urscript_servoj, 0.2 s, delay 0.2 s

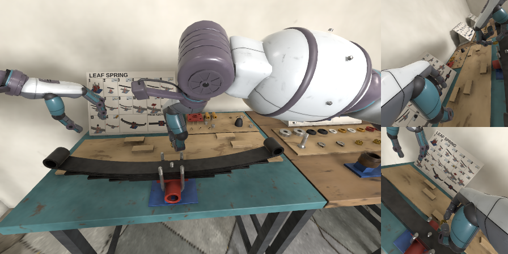R joints 131 38 -76 129 71 -91 76, 602 13 146, -5 3 -100, 97 25 -4, 2, tips 24 41 134, 27 73 136, 9 55 82. L joints -25 105 71 110 116 -45 -20, 719 298 169, 17 -20 -97, -63 73 -26, 57, tips 21 -19 153, 30 -97 155, 6 -96 155. Torso joints 280. Base. Head -4 31. Camera 268 -6 402, 85 -6 -52, -7 -100 0
servoj([2.2914, 0.6598, -1.3241, 2.2539, 1.2370, -1.5803, 1.3320]) # right
rq_move(251) # right
set_thumb([0.024, 0.041, 0.134]) # right
set_index([0.027, 0.073, 0.136]) # right
set_middle([0.009, 0.055, 0.082]) # right
servoj([-0.4363, 1.8401, 1.2368, 1.9272, 2.0228, -0.7930, -0.3512]) # left
rq_move(133) # left
set_thumb([0.021, -0.019, 0.153]) # left
set_index([0.030, -0.097, 0.155]) # left
set_middle([0.006, -0.096, 0.155]) # left
set_torso([0.280])
set_base([0.000, 0.000, 0.0000])
set_head([-0.0695, 0.5418])

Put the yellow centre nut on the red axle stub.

servoj([2.2762, 0.6472, -1.3416, 2.3187, 1.2152, -1.5963, 1.4030]) # right
rq_move(254) # right
set_thumb([0.024, 0.044, 0.133]) # right
set_index([0.027, 0.071, 0.135]) # right
set_middle([0.009, 0.055, 0.083]) # right
servoj([-0.4328, 1.8408, 1.2385, 1.9268, 2.0226, -0.7962, -0.3486]) # left
rq_move(134) # left
set_torso([0.278])
set_base([0.000, 0.000, -0.0001])
